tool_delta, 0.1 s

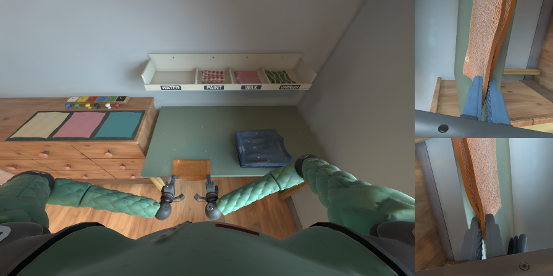R 10 850 341, -11 28 95, -10 -96 27, 7. L -207 849 339, 9 28 96, -9 96 -27, 7. Base. Head 0 52. Camera 1620, 0 79 61, 100 0 0

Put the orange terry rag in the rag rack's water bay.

R500501500501500500501 L500499500499500500501 B500500500
